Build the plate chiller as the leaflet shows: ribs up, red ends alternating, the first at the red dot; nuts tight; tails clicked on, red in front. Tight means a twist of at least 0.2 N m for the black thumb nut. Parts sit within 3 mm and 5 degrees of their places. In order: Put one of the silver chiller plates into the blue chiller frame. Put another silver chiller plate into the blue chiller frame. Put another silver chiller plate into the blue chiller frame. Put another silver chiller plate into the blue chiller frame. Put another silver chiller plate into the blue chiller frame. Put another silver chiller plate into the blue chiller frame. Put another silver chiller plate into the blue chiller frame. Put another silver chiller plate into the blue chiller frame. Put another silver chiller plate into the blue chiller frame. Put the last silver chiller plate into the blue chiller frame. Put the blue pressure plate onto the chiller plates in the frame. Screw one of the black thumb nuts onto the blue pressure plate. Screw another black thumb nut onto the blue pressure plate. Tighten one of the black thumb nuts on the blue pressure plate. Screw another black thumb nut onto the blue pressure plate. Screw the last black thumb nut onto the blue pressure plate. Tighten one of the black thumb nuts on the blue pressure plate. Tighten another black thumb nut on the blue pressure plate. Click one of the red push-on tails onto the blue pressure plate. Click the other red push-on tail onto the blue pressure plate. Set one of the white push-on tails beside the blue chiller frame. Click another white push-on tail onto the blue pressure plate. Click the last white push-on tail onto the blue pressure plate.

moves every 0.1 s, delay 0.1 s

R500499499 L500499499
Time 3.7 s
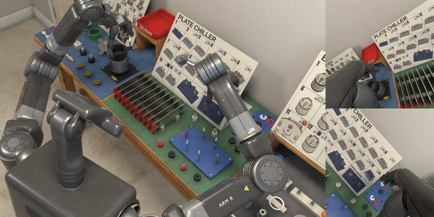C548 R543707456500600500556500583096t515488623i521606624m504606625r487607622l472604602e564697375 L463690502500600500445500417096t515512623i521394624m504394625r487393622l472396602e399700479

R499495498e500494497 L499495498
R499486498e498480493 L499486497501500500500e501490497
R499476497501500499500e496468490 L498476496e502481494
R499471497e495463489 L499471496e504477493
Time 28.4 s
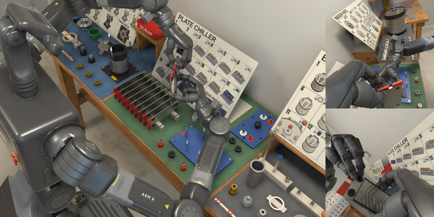C548 R511715473408499539539488591055t515512624i524581626m507582626r490540564l479539558e512734364 L511696476489595471407500536000t516461625i524447626m506447625r490457556l478459551e425666531

Ri499493499r500500497l501500498
Rt501511499r500500497l501501498
Rr500500497l500501498
Rr500500497l500500498
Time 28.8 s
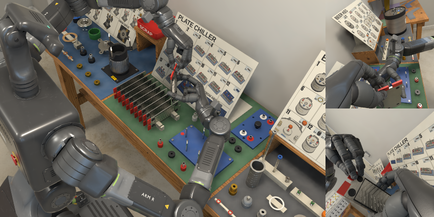C548 R511715473408499539539487591051t515514624i523580625m507580625r490540561l479540555e512734364 L511696476489595471407500536000t517461625i524446626m506448625r490457556l478459551e425666531

Rt500509499i500493500m499493499l500500498 Lt501484495i497509497m500504498
Ri500492500m499493499r500501498l500501498
Rt500507499r500501498l500501498
Rt500508499m500494499
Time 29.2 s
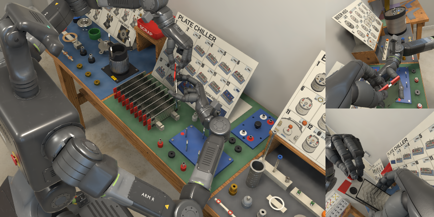C548 R511715473408499539539487591044t515518624i524577626m506577625r490540558l479540552e512734364 L511695476489595471407500536000t518461625i524445626m506449625r490457556l478459551e425666531

Rt500506500i500495499m500496499
Rt500502500i500498500m500499500 Lt499484494m500502499
Rt500499500i500501500m500501500r500500501l500500501
Rt500499500i500501500m500501500
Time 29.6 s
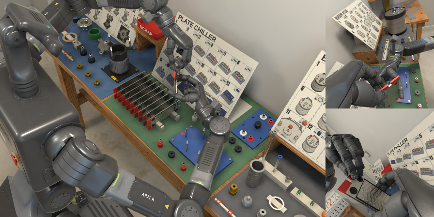C548 R511715473408499539539488591046t515517624i524578626m506578625r490541557l479541552e512734364 L511695476489595471407500536000t517461625i524445626m506449625r490457556l478459551e425666531

Rt500498500i500502500m500502500
Rt500498500i500502500m500502500
Rt500494500i500506500m500506500r500500501l500499501
Rt500488500i500511499m500510500r500500502l501498503 Lm499505498
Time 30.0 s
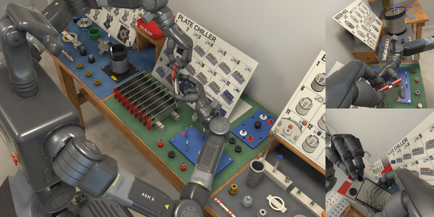C548 R511715473408499539539488591053t515514624i524582626m506581625r491541558l478541553e512734364 L511696476489595471407500536000t516461625i523446626m507447625r490457556l478459551e425666531

Rt500488500m500508500r499501504l501498503
Rt500493501i500505500r499500504l501499505
Rt500499500r500500504l500501503
Ri500499500r500500503l500500503
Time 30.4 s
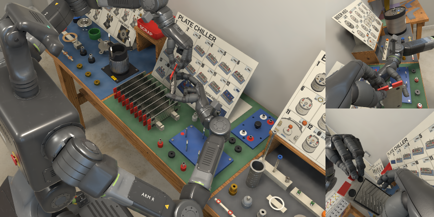C548 R511715473408499539539487591072t515503625i524591625m506589625r490541563l479539557e512734364 L511696476489595471407500536000t515460625i523446626m506446626r490457556l478459551e425666531

Rt500501500r500500502
Rr500500502l500500502
hold
hold
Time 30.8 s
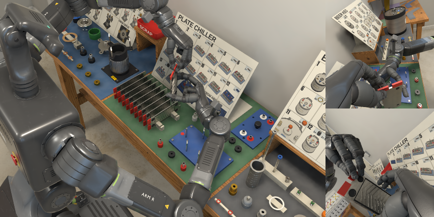C548 R511715473408499539539487591070t515504624i524590625m506589625r490541565l479539560e512734364 L511696476489595471407500536000t515460625i523446626m506446626r490457556l478459551e425666531

R499499500
hold
Li499508497m500507496
hold
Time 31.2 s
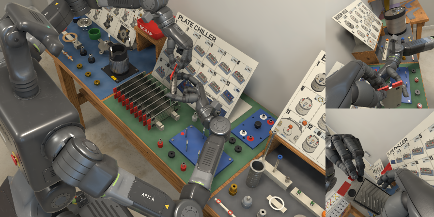C548 R511715473408499539539487591070t515504625i524590625m506589625r490541566l479539560e512734364 L511696476489595471407500536000t515460625i523446626m506446626r490457556l478459551e425666531

hold
R499499500500500502500
R498499500501500503500
R498500500501500503500
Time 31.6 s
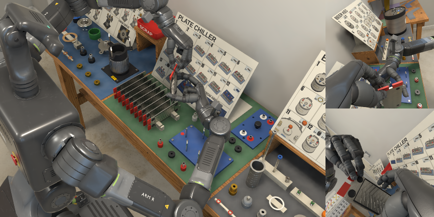C548 R511715473408496539539488591070t515504625i524590625m506589625r490541566l479539560e512735364 L511696476489595471407500536000t515460625i524446626m506446625r490457556l478459551e425666531

hold
hold
hold
R499498501502500499500
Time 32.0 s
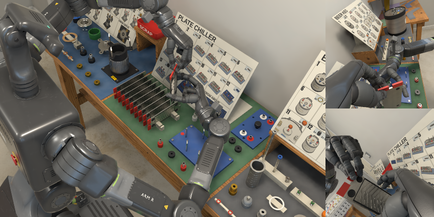C548 R511715473408495539539488591070t515504625i524590625m506589625r490541566l479539560e511735364 L511696476489595471407500536000t515460625i524446626m506446625r490457556l478459551e425666531

R500498502503500498500
hold
R499498500501500499500
hold
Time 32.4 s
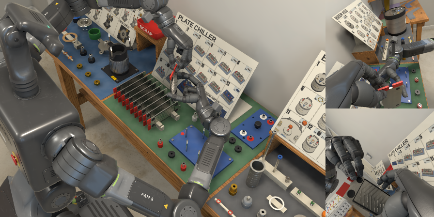C548 R511715474408495539539485591070t515504625i524590625m506589625r490541566l479539560e511736365 L511696476489595471407500536000t515460625i524446626m506446625r490457556l478459551e425666531

hold
Rt500502500i500496500m500497500
Rt500504500i500494500m500495500
Rt500504500i500494500
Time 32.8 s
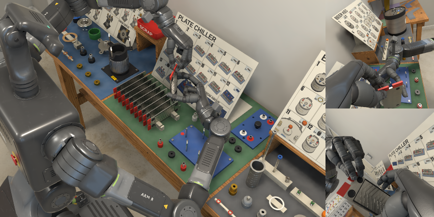C548 R511715474408495539539485591066t515506625i524586625m506587625r490541566l479539560e511736365 L511696476489595471407500536000t515460625i524446626m506446625r490457556l478459551e425666531

Rt500504500i500494500m500495500
Rt500504500i500495500m500495500
Rt500504500i500495500m500495500
Rt500499500i500499500m500495500
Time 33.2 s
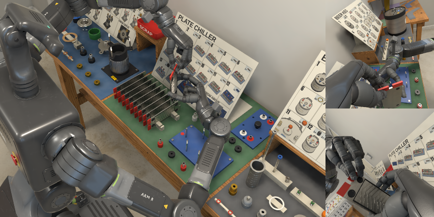C548 R511715474408495539539485591057t515509625i524581625m506581626r490541566l479539560e511736365 L511696476489595471407500536000t515460625i524446626m506446625r490457556l478459551e425666531

Rt500502500i500499500m500499500 Lt503484494m499506497
Rt500507500i499497500m500498499r500500499l500500499
Rt500513499i499495500m500497499r500500497l501500497
Rm500496499
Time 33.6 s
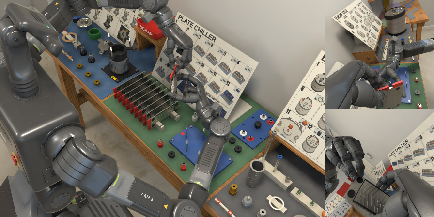C548 R511715474408495539539485591056t515510625i524580625m506581625r490541565l479539559e511736365 L511696476489595471407500536000t516460625i524446626m506446626r490457556l478459551e425666531

Rt500512499i500494500m500494499r500500497
Ri500493499r500500497l501500497
hold
Rt501511499r500500497
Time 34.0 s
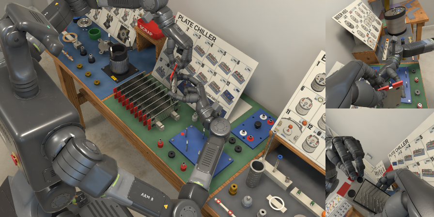C548 R511715474408495539539485591055t515511624i524580625m506580625r490541561l479539555e511736365 L511696476489595471407500536000t516460625i524446626m506446626r490457556l478459551e425666531

Rr500500497l500500498
hold
Rr500501497l500500498
hold
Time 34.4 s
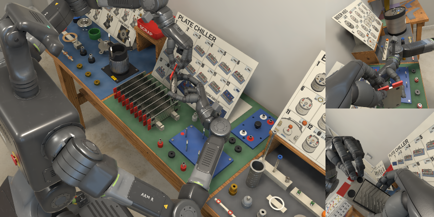C548 R511715474408495539539485591055t515510624i524580625m506580625r490541558l479539553e511736365 L511696476489595471407500536000t516460625i524446626m506446626r490457556l478459551e425666531

Lt501488496i498506498m500505498
Rr499501499l500501499 L498495500t500496499i499502499m500502499
L497491500t500501500i500499500m500499500
L498483500t500501500i500499500m500499500
R499500500i499494500r500502499l500501499 L498478501t500502500i500498500m500498500
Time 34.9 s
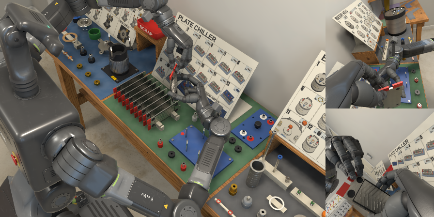C548 R511715474408495539539485591055t515510624i524580625m506580625r490542556l479540552e511736365 L511693476489595471407500536002t515462625i524445626m506445626r490457556l478459551e425665531

R501501497497501497500 L498479500t500502500i500497500m500498500
R503502494494502493500 L498482501t500506500i500493500m500494500r500501502l500501502
R505504491491504489500 L499489503501503500500r500502506l500502505
R507507490489505487500 L500495507502505499500t500504499i500496499r500502504
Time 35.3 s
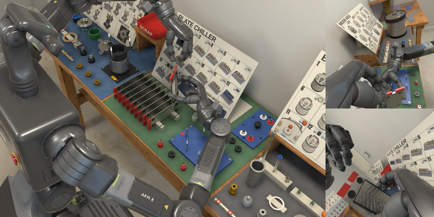C548 R512717472409503541540487591055t514510624i524580625m506580625r490543556l478541551e513732361 L511685476489595471407500537009t515465625i524441626m506441626r490457557l478459552e425662529

R508508489488506486500 L501500512503508498500r500503504
R508508488488506485500e509473479 L502501516503510497500r500502504l501501503
R507508488488506485500 L502503517503512498500
R507508489488506485500 L502506517503512498500l501501502
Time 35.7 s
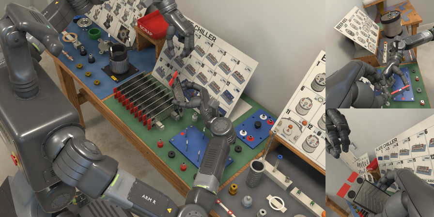C548 R516722468416529545546494589055t514510624i523580626m506580625r490543556l478541551e516722352 L512686482488596476412501548014t515468624i524438625m506439626r490461563l478461557e427664528

R507508489487506485500 L503513517504512497500r500500502l500500502
R507508490487506486500 L503521517504511497500
R507508490487505486500 L502529514503509498500r500499501e505515501
R506509489488505485500t503512499l500501500 L500533512502507499500r500499501e502516503
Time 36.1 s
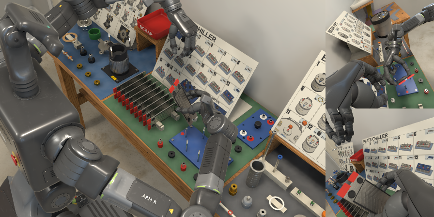C548 R520727463428553545553500585055t514510624i523580626m506580625r490543556l478541551e518713347 L514693489488598483421501562014t515468624i524438625m506439626r490461565l478462559e430670528

R506508489488506485500 L500535509502506499500e502518503
R506509490487506485500 L501536506501505498500e502519503
R507509490487506485500 L501536504501504499500
R507509490487506485500 L500535505501503499500
